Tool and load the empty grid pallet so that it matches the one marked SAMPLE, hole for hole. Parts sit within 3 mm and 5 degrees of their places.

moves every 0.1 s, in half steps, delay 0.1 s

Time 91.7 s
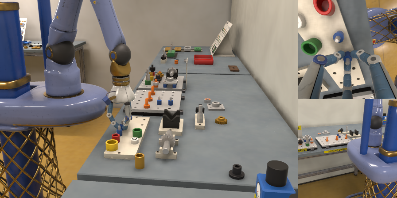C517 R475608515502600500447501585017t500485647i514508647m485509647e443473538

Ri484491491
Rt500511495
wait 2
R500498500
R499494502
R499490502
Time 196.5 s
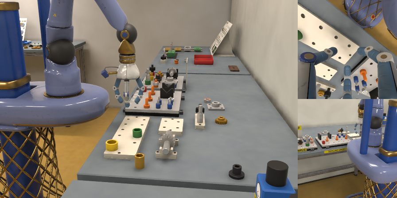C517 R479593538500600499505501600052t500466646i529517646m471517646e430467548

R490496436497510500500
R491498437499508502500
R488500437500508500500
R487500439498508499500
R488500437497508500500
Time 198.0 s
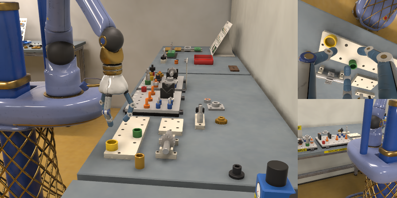C517 R471593490500600499527501596052t500466646i529517646m471517646e428473527

R494502459
R494502462497502500500
R498506468
R497512478
R497518488
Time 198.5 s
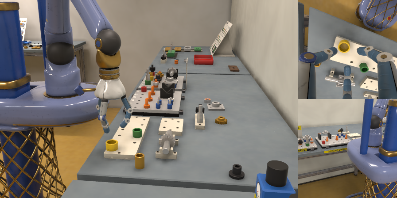C517 R470594479500600499530501595052t500466646i529517646m471517646e428476521

R498520493500500500500
R500520497
R500512500
hold
hold
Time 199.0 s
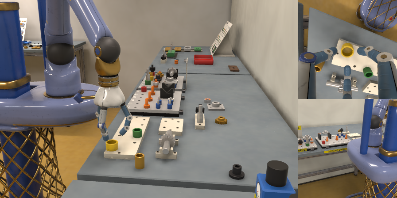C517 R469598477500600499530501595052t500466646i529517646m471517646e429478518

hold
hold
R503504500
R503508500
R501510498
R498510499
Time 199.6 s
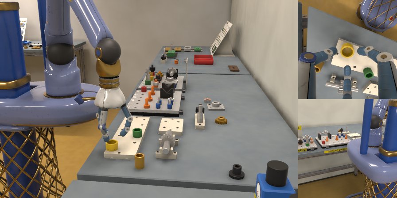C517 R470600477500600499530501595052t500466646i529517646m471517646e430478517

R498508499
R500508500
R500510500
R500512500
R502512501
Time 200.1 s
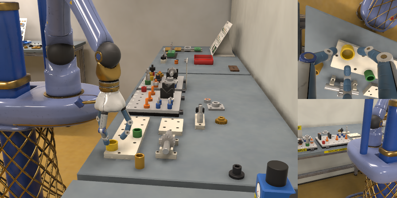C517 R470602477500600499530501595052t500466646i529517646m471517646e430480516

R502512501
R500510500
R500510500
R500510500
R500510500
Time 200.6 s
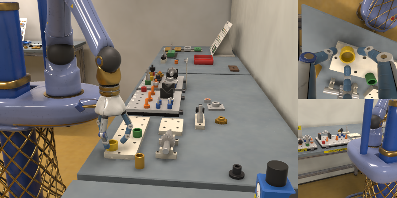C517 R470605477500600499530501595052t500466646i529517646m471517646e431481514

R497512500
hold
R500502500
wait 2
Rt500501500i499500500m501499500
Rt500504500i496498500m504498500
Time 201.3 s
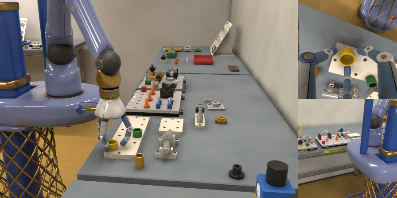C517 R470607477500600499530501595052t500466646i529517646m471517646e432482513

hold
Rt500504500i496498500m504498500
Rt500504500i496498500m504498500
Rt500504500i496498500m504498500
Rt500504500i496498500m503498500
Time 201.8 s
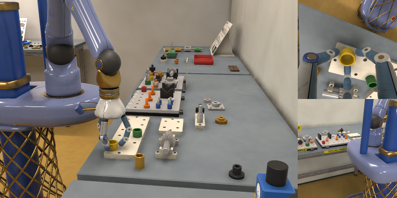C517 R470607477500600499530501595041t500472646i524514646m476514646e432482513

Rt500504500i496498500m504498500
Rt500504500i496498500m504498500
Rt500501499i498498499m502499499
Rt500507497i490494495m510494495
Rt500513494i483490491m517490491
Rt500516494i480489490m520488490
Rt500515494
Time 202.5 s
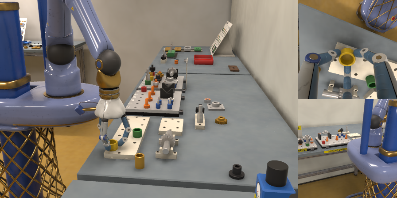C517 R470607477500600499530501595033t500475646i521512646m479512646e432482513

Rm519489491
Ri482489491
hold
hold
R500496500
R500490500
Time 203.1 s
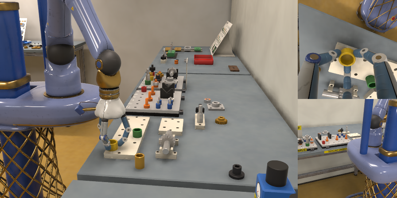C517 R470607477500600499530501595032t500476646i520512646m479512646e432482513

R500488500
R500488500
R500488500
R500488500
R500488500
